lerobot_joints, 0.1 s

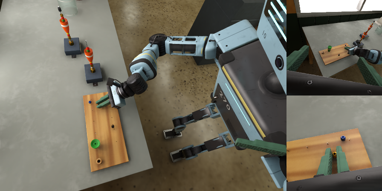R joints 87 39 -65 104 -159 69 60, 662 -185 30, 81 4 -59, 6 -100 0, 11. L joints 123 51 -32 130 -94 90 44, 423 177 415, 74 -50 -44, -56 -83 -1, 110. Torso joints 380. Base. Camera 633 117 680, -25 -42 -87, -96 25 15
{"right_j1.pos": 86.6, "right_j2.pos": 38.6, "right_j3.pos": -64.6, "right_j4.pos": 104.3, "right_j5.pos": -158.7, "right_j6.pos": 68.7, "right_j7.pos": 60.1, "right_grip.pos": 10, "left_j1.pos": 122.6, "left_j2.pos": 51.2, "left_j3.pos": -31.7, "left_j4.pos": 130.2, "left_j5.pos": -94.2, "left_j6.pos": 90.1, "left_j7.pos": 44.0, "left_grip.pos": 100, "t1.pos": 380.4, "forward.pos": 0.0, "left.pos": 0.0, "turn_left.pos": 0.0}

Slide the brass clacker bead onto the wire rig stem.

{"right_j1.pos": 87.3, "right_j2.pos": 38.7, "right_j3.pos": -64.1, "right_j4.pos": 104.8, "right_j5.pos": -157.8, "right_j6.pos": 69.6, "right_j7.pos": 59.6, "right_grip.pos": 0, "left_j1.pos": 122.6, "left_j2.pos": 51.2, "left_j3.pos": -31.7, "left_j4.pos": 130.2, "left_j5.pos": -94.1, "left_j6.pos": 90.1, "left_j7.pos": 44.0, "left_grip.pos": 100, "t1.pos": 380.4, "forward.pos": 0.0, "left.pos": 0.0, "turn_left.pos": 0.0}
